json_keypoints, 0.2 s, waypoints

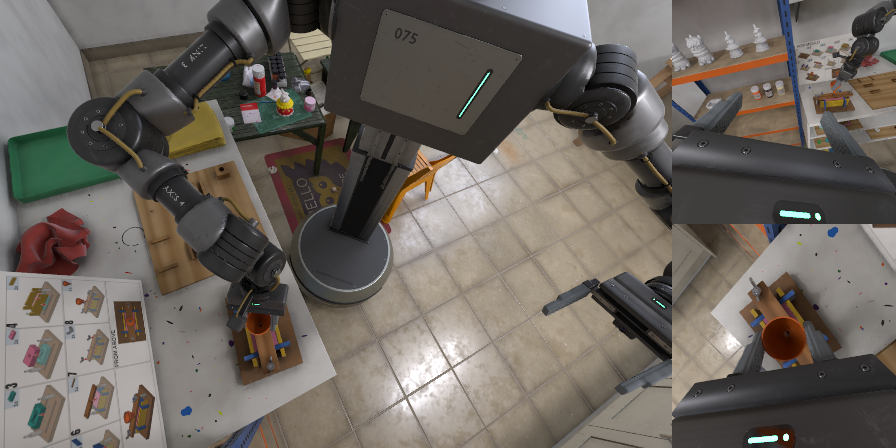R 559 -157 152, 39 9 -92, 22 -98 0, 53. L 464 329 452, 65 -71 -28, -75 -53 -39, 110. Camera 625 -62 862, -45 -1 -89, -30 94 14
{"right": {"points": [512.3, -167.7, 262.2, 551.3, -121.4, 152.3, 567.1, -192.7, 152.1]}, "left": {"points": [386.1, 413.8, 485.8, 414.9, 294.3, 426.5, 512.6, 363.3, 477.2]}}

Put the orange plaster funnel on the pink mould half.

{"right": {"points": [510.8, -168.3, 258.3, 551.2, -127.7, 148.5, 564.4, -187.2, 148.3]}, "left": {"points": [385.8, 413.6, 486.0, 414.5, 294.0, 426.7, 512.3, 363.1, 477.5]}}
